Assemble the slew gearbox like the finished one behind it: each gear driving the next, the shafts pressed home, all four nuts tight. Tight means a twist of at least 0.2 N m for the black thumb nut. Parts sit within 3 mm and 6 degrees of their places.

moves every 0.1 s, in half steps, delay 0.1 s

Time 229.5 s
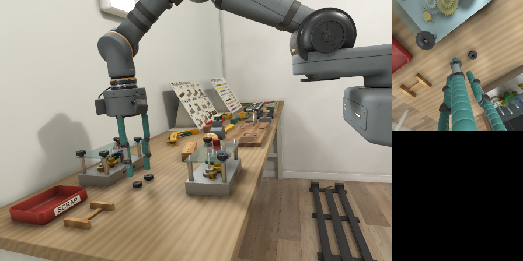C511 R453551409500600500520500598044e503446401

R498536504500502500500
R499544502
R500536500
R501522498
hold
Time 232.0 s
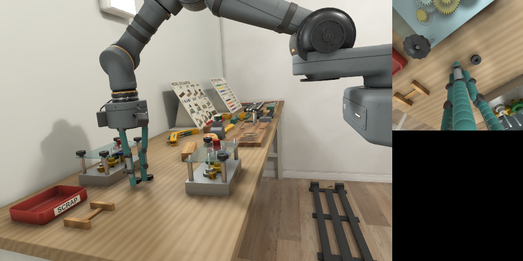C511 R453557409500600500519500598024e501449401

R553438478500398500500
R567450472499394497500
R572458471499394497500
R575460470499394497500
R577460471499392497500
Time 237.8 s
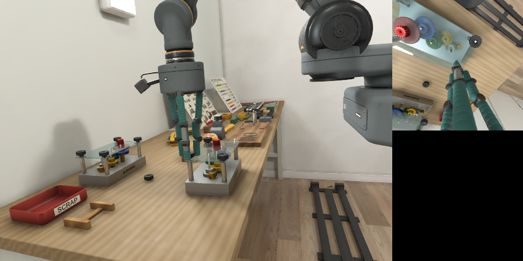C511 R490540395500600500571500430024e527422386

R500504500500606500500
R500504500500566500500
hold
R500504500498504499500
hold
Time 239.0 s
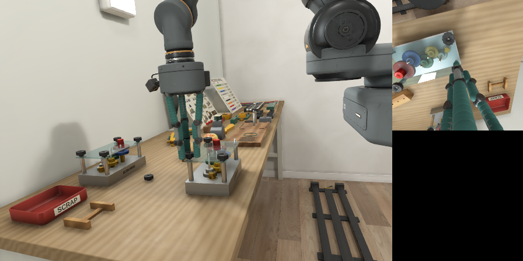C511 R490540395500600500520500402024e528423384

R500502500500386500500
R500502500500382500500
R500500500500384500500
R500500500498386499500
R499500502498384499500
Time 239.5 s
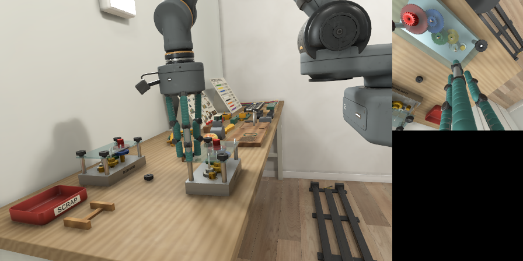C511 R490540395500600501594500466032e527422387

R499500502499384502500
R500500500499386502500
R501500498498386499500
R500500500498384499500
R499500502498384499500
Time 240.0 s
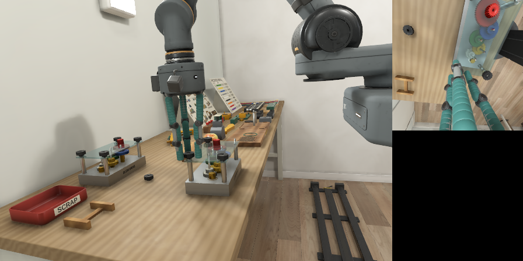C511 R490540395500600500572500569032e527422390

R502500501500386500500
R500500500500386500500
R500500500498386499500
R500500500498384499500
R500500500499384502500
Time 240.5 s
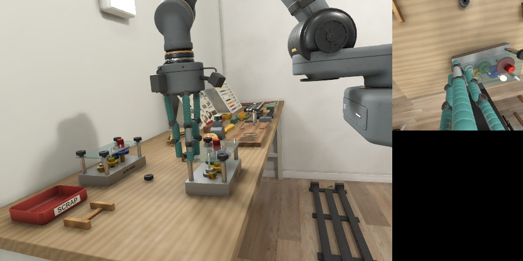C511 R490540395500600500470500596032e528422394

R500500500499386502500
R500500500498386499500
R500500500500384500500
R500500500500384500500
R500500500500384500500
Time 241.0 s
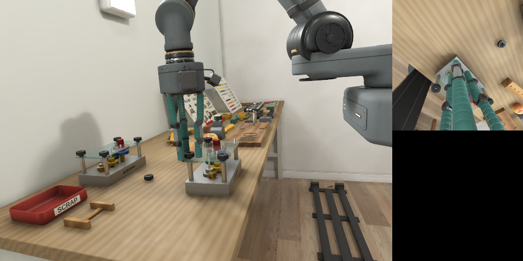C511 R490540395500600500401500516032e529422397

R500500500500386500500
R500500500500394500487
R500500500500434500500
R500500500500478500500
hold
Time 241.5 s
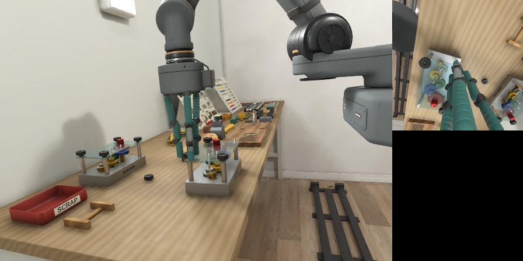C511 R490540395500600500430500429026e530423399

hold
R500500500498500499492
R500500500498508499500
R500500500500550500500
R500500500500592500500
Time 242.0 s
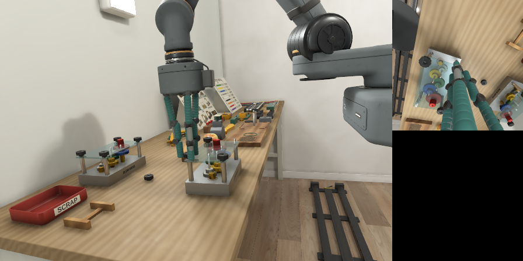C511 R490540395500600500429500430025e529423399

R500500500500610500500
R500500500500612500500
R500500500500612500500
R500500500500614500500
R500500500500614500500
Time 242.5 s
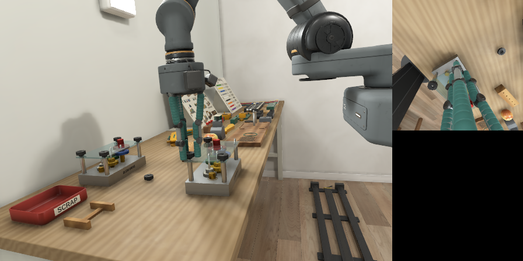C511 R490540395500600500402500521025e529422397

R500500500500614500500
R500500500500614500500
R500500500500614500500
R500500500498614499500
R500500500498614499500
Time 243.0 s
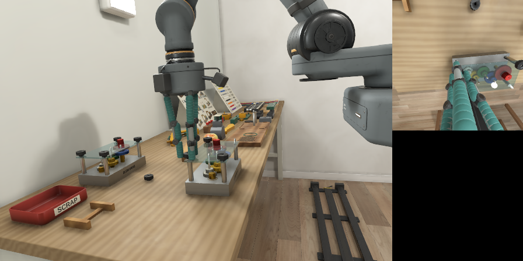C511 R490540395500600500475500597025e528422394

R500500500500614500500
R500500500501612498500
R500500500501612498500
R500500500500614500500
R500500500500614500500
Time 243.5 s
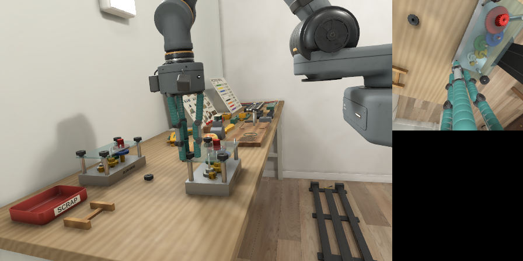C511 R490540395500600500574500567025e527422391

R500500500500612500500
R500500500500614500500
R500500500500614500500
R500500500500612500500
R500500500501612498500
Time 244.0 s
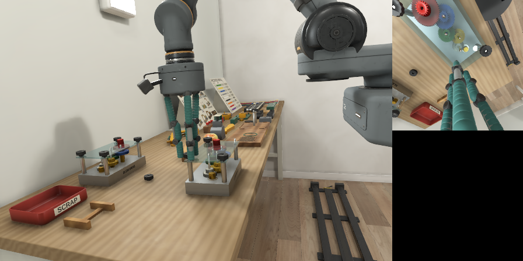C511 R490540395500600500594500465025e527422388

R500500500501614498500
R500500500500614500500
R500500500500614500500
R500500500501606498500
R500500500501564498500
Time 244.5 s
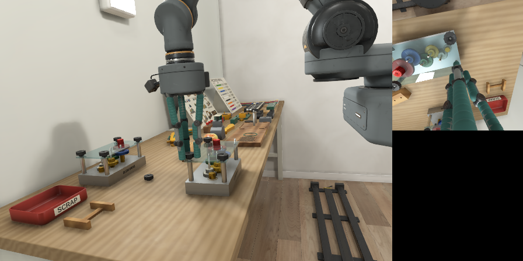C511 R490540395500600500511500401025e527423385

R500500500500520500500
hold
hold
R500500500500500500510
R500500500500500500507
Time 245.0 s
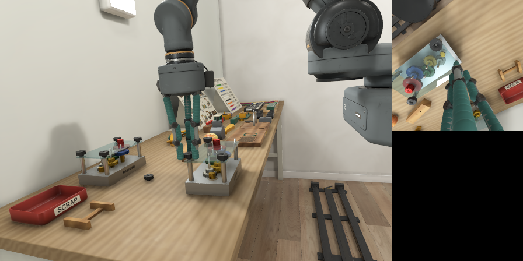C511 R490540395500600500483500401025e528423384

hold
hold
R500500500500492500500
R500500500500452500500
R500500500500410500500
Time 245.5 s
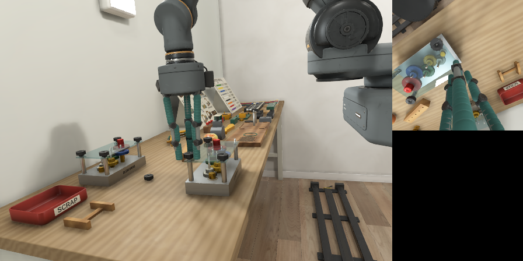C511 R490540395500600500490500400032e527423384

R500500500500390500500
R502500501500386500500
R500500500500386500500
R500500500498388499500
R500500500498388499500
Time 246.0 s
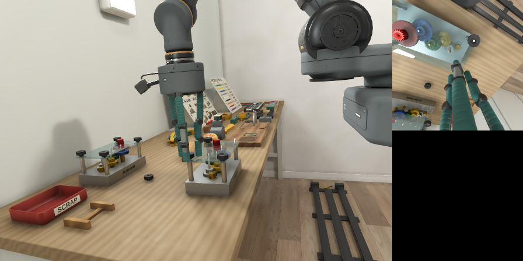C511 R490540395500600500582500442032e527422386

R500500500499388502500
R500500500499386502500
R500500500498386499500
R500502500498388499500
R500502500500388500500
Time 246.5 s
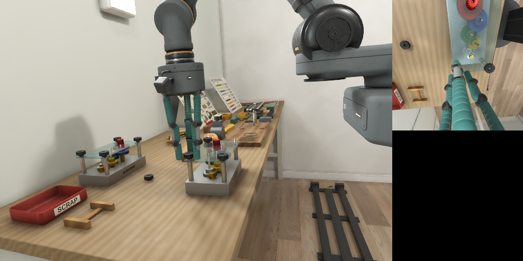C511 R490540395500600500589500546032e527422389

R500500500500388500500
R500498500498386499500
R499500502498386499500
R500500500498388499500
R500500500500388500500
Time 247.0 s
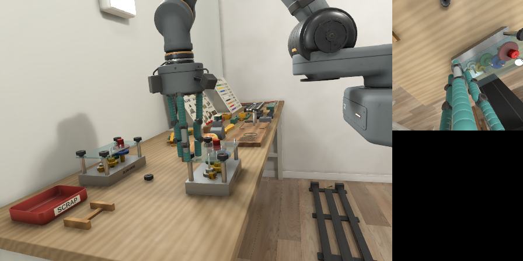C511 R490540395500600500501500600032e527422393

R500500500499388502500
R500500500498388499500
R500500500498386499500
R500500500500386500500
R500500500500388500500
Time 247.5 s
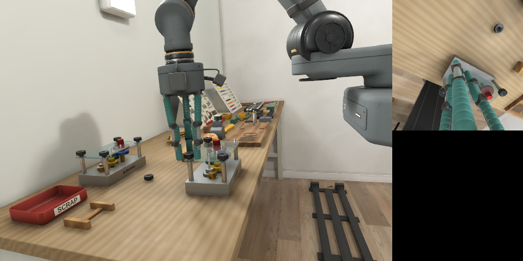C511 R490540395500600500412500547032e528422396

R500500500498388499500
R500500500498388499500
R500500500500386500500
R500500500500394500487
R500500500499436502500
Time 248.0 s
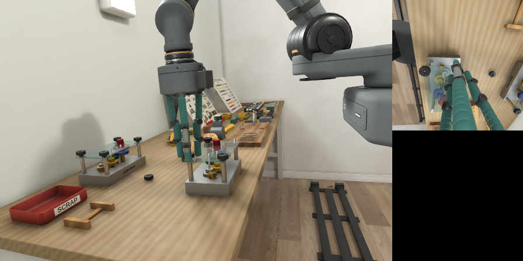C511 R490540395500600500417500444032e529423398

R500500500499478502500
R500500500
hold
hold
R500500500500510500492
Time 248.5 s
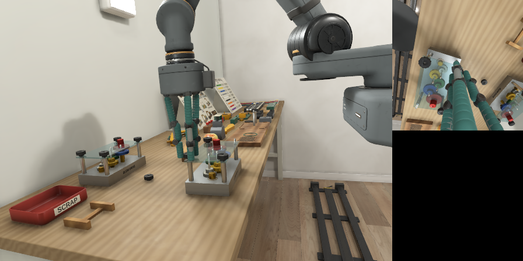C511 R490540395500600500429500429025e529423399

R500500500500550500500
R500500500500592500500
R500500500498610499500
R500500500498612499500
R500500500500614500500
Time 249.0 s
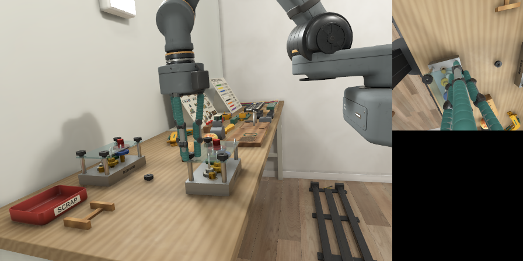C511 R490540395500600500400500491025e529423398

R500500500500614500500
R500500500500614500500
R500500500500614500500
R500500500500614500500
R500500500500612500500
